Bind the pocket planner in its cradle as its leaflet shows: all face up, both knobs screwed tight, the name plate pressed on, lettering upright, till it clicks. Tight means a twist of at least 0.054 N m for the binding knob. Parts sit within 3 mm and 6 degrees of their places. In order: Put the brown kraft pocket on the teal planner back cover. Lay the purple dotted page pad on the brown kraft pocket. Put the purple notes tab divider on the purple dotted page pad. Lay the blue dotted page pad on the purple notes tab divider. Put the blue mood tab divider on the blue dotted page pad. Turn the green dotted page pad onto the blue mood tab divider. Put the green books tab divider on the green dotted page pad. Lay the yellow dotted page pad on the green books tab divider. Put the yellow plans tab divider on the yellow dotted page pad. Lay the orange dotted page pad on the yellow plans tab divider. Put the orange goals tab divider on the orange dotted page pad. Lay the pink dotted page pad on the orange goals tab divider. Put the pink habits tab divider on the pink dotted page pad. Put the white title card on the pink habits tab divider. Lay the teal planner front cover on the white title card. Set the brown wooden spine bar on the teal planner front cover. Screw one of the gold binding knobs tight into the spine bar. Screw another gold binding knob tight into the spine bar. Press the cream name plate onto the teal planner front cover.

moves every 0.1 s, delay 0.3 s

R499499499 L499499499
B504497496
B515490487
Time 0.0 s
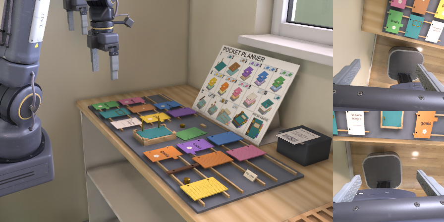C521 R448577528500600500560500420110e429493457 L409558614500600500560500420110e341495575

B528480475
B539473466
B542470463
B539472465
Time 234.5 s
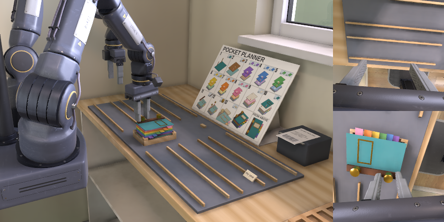C521 R475622550500600500437500423027e446506505 L445604605500600499549500413085e387497581

R500500499500442500500
R500500499500442500500
R500499499500443500500
R499499499500443500500
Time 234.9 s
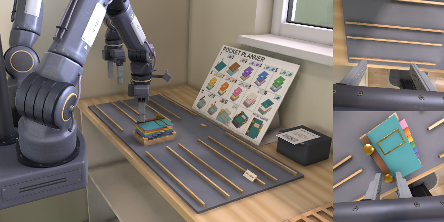C521 R475622550500600500505500400027e454506500 L445604605500600499549500413085e387497581

R499499499500443500500
R500500499500441500500
R500500499500442500500
R500500499500442500500
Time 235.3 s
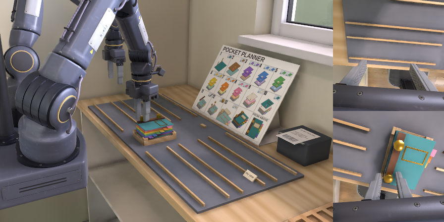C521 R475622550500600500583500445027e463508496 L445604604500600499549500413085e387497581

R499499498499443500500
R499499499500443500500
R499500499500443500500
R500500499500442500500
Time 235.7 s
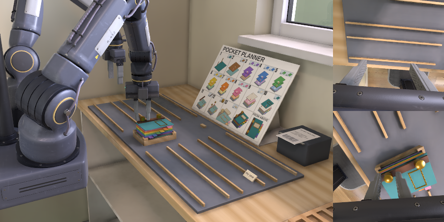C521 R475622550500600500597500525027e471511492 L445604604500600499549500413085e387497581

R500500499500441500500
R500499499500441500500
R499500499500443500500
R499500499500443500500
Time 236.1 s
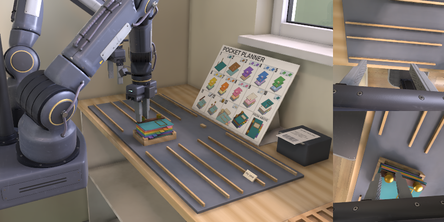C521 R475622549500600499557500582027e478514489 L445604604500600499549500413085e387497581

R499499499500442500500
R500499499500443500500
R500500499500446501500
R500500499500465500500
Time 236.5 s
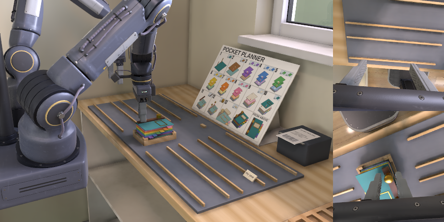C521 R475622550501600500468500595027e484519486 L445604604500600499549500413085e387497581

hold
R498499499500498500500
R499499500500500500473
hold
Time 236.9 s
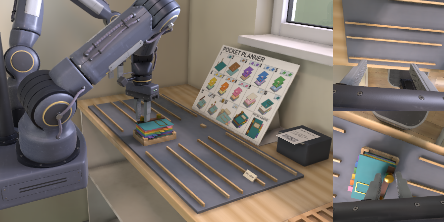C521 R475622549501600500419500558027e489524484 L445604604500600499549500413085e387497581

hold
hold
hold
hold
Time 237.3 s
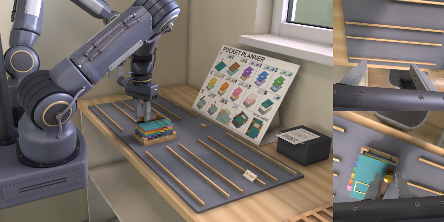C521 R475622550501600500418501558027e489524484 L445604604500600499549500413085e387497581

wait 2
R499500499501523500500
R500500499501546500500
R500500499500558500500
R500500499500558500500
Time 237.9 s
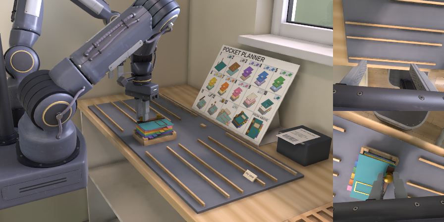C521 R475622550501600500420500560017e489524484 L445604604500600499549500413085e387497581

R500500499500558500500
R500500499500558500500
R500500498500558500500
R500500498500558500500
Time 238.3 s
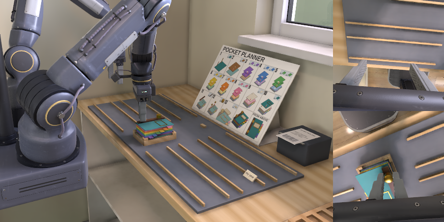C521 R475622550500600500488500599017e484519486 L445604604500600499549500413085e387497581

R499500498500558500500
R499500499500557500500
R499500499499559500500
R499500499499558500500
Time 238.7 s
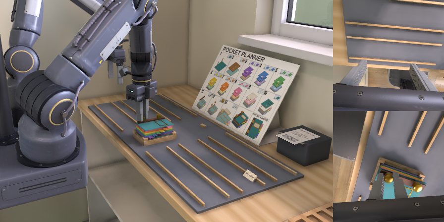C521 R475622550500600500565500576017e478514489 L445604605500600499549500413085e387497581

R499500499500558500500
R499500499500557500500
R499500499500558500500
R499500499500558500500
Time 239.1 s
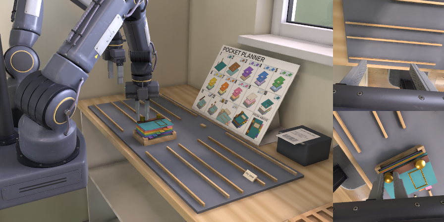C521 R475622550500600499600500503017e470510492 L445604604500600499549500413085e387497581

R499500499500558500500
R499500499500558500500
R500500499500558500500
R500500499500558500500
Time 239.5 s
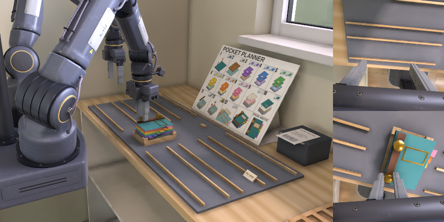C521 R475623550499600500570500428017e462508496 L445604604500600499549500413085e387497581

R500500499500557500500
R500500499500558500500
R500500499500558500500
R500500499500557499500
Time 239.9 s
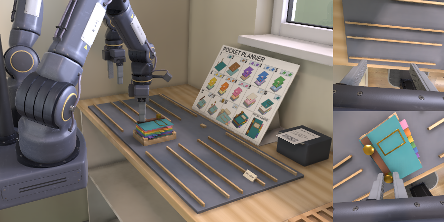C521 R475623550499600500495500400017e454506500 L445604604500600499549500413085e387497581

R500500499499558499500
R500500499500557500500e480504512
R500500499500557500500
R500500499500558500500
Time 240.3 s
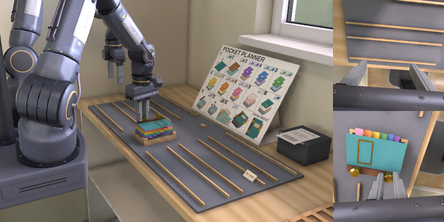C521 R475623550499600501429500429017e445506505 L445604604500600499549500413085e388497581

R500500499500558500500
R500500499500554500514
R500500499500534499510
R500500499500513499500
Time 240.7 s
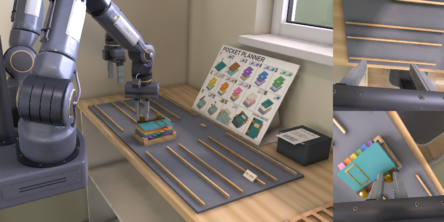C521 R475623550500600500401500515017e436508510 L445604605500600499549500413085e388497581

R500500499500502500500
hold
hold
R499499499500496500500
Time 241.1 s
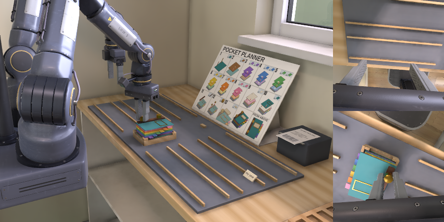C521 R475623550500600501415500553017e430511513 L445604605500600499549500413085e388497581

R499499499500477500500
R499499499500456500500
R500499499500444500500
R500499499500441500500
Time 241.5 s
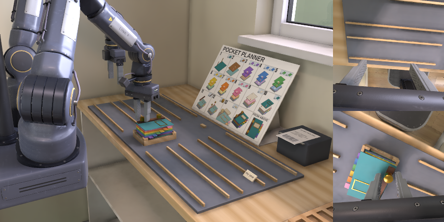C521 R475623550500600500413500549027e430511513 L445604605500600499549500413085e388497581

R500499499500441500500
R499499498501442500500
R500499498501443500500
R500499498500442500500
